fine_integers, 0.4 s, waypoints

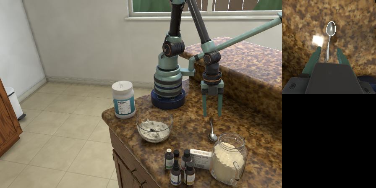R 201 211 85, 9 9 -99, 9 -99 -8, 45. Camera 1000 152 640, -83 -24 -51, -25 97 -6
20131,21078,8499,-30466,-1373,-1415,4500

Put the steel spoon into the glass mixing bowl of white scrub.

20302,21402,6505,-30487,-1260,-1543,4100
